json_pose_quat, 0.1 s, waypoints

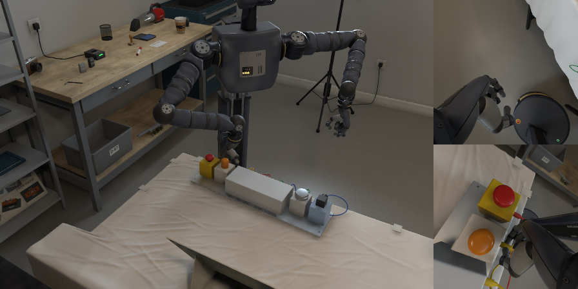R 331 -153 36, 45 22 -86, -73 -46 -50, 0, tips 17 36 105, 19 56 108, 6 45 63, -10 43 56, -22 42 51. L 303 343 123, -30 -55 -78, -48 -62 62, 11, tips 17 -29 106, 17 -66 108, 6 -43 74, -10 -40 66, -22 -39 60. Base. Camera 1637 -622 1081, -80 24 -55, 29 96 0
{"right": {"position": [0.331, -0.153, 0.036], "rotation": [0.215, -0.842, 0.472, -0.149], "gripper": 0.000, "thumb": [0.017, 0.036, 0.105], "index": [0.019, 0.056, 0.108], "middle": [0.006, 0.045, 0.063], "ring": [-0.010, 0.043, 0.056], "little": [-0.022, 0.042, 0.051]}, "left": {"position": [0.303, 0.343, 0.123], "rotation": [0.325, 0.898, -0.291, -0.061], "gripper": 0.011, "thumb": [0.017, -0.029, 0.106], "index": [0.017, -0.066, 0.108], "middle": [0.006, -0.043, 0.074], "ring": [-0.010, -0.040, 0.066], "little": [-0.022, -0.039, 0.060]}, "base": [0.000, 0.000, 0.000]}

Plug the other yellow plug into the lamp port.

{"right": {"position": [0.334, -0.154, 0.036], "rotation": [0.211, -0.845, 0.469, -0.147], "gripper": 0.001, "thumb": [0.021, 0.054, 0.095], "index": [0.023, 0.038, 0.096], "middle": [0.006, 0.044, 0.063], "little": [-0.021, 0.041, 0.051]}, "left": {"position": [0.304, 0.342, 0.124], "rotation": [0.324, 0.897, -0.293, -0.065], "little": [-0.021, -0.039, 0.059]}}
